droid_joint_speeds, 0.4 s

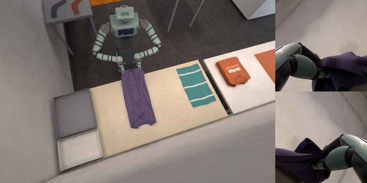R joints 63 49 -71 112 -22 -87 130, 618 -103 57, 90 9 -42, 41 4 91, 0, tips 13 32 106, 18 44 106, 4 44 108. L joints 71 45 -81 111 -8 -108 138, 609 89 56, 91 1 -42, -42 0 -91, 0, tips 14 -32 106, 18 -44 106, 3 -39 106. Torso joints 136. Base. Camera 1358 -108 1430, -33 8 -94, 18 98 3

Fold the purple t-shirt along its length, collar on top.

[0.10, 0.14, 0.14, 0.28, 0.51, 0.00, -0.29, 1.00, 0.000, 0.000, -0.003, 0.000, 0.000, 0.000, 0.000, 0.000, 0.000, 0.08, 0.13, 0.18, 0.29, 0.40, 0.04, -0.26, 1.00, 0.000, 0.000, 0.000, 0.000, 0.000, 0.000, 0.000, 0.000, 0.000, 0.000, 0.000, 0.000, 0.000]
